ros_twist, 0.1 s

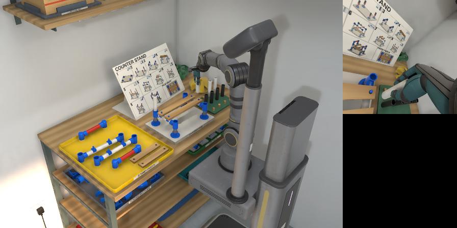R 467 -220 188, 1 0 -100, 79 -61 1, 11, tips 12 26 105, 18 48 106, 3 50 105. Base. Camera -541 1062 1097, 56 -60 -57, -73 -68 0

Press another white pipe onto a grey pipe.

twist: {linear: {x: -0.067, y: 0.207, z: 0.048}, angular: {x: 0.00, y: 0.00, z: 0.00}}
gripper: {position: 0.000}
thumb: {thumb_x: 0.000, thumb_y: 0.000, thumb_z: 0.000}
index: {index_x: 0.000, index_y: 0.000, index_z: 0.000}
middle: {middle_x: 0.000, middle_y: 0.000, middle_z: 0.000}
cmd_vel: {linear: {x: 0.000, y: 0.000}, angular: {z: 0.00}}
